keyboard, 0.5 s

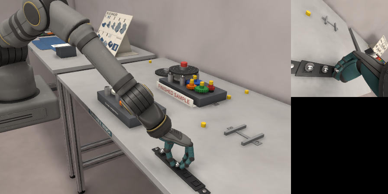R 88 437 570, 0 100 0, 100 0 -4, 12, tips 13 26 104, 17 51 106, 4 49 106. Base. Camera 457, 0 40 92, 100 0 0

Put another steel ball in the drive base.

> d1 r32 x12
